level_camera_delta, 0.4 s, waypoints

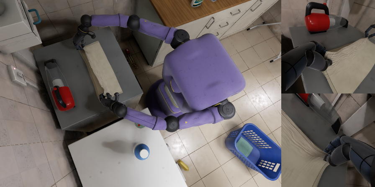R -302 954 588, 4 100 -3, -84 1 -54, 0, tips 16 33 105, 26 45 107, 7 45 107. L -104 942 250, 2 67 74, 96 -22 17, 0, tips 19 -40 103, 26 -51 106, 7 -52 106. Camera 990, 11 96 27, 99 -12 0

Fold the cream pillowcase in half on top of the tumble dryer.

R500498501500500501500t505529485i500479487m500487493 L501500499499500500500t502477486i500520489m500511495
